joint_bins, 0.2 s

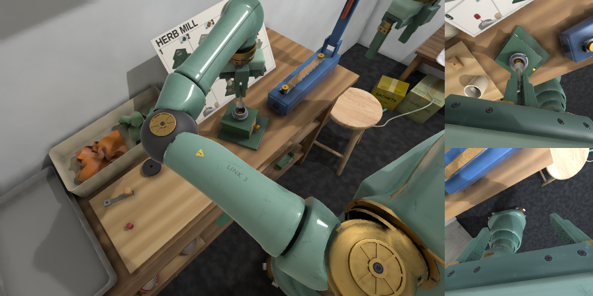R joints 137 55 -101 119 154 -118 103, 424 -238 245, 0 0 -100, 0 -100 0, 110. L joints 111 30 -87 90 137 -120 75, 548 140 175, 0 1 -100, -45 -89 0, 7. Torso joints 228. Base. Camera 158 376 641, 47 -19 -86, -48 -87 -7

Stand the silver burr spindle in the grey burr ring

128 128 128 128 128 128 128 255 126 129 129 129 125 130 126 0 128 128 128 128
